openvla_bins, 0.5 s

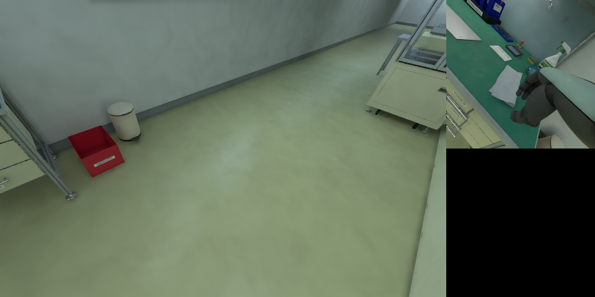R -1269 -235 844, -18 68 71, -85 -47 23, 33, tips 15 22 125, 23 71 125, 5 71 126, -13 71 121, -33 72 109. Base. Camera 1430, 6 -74 -68

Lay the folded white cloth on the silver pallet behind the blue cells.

87 138 149 121 131 111 83 128 129 128 128 127 128 128 128 128 128 127 128 128 127 128 128 128 128
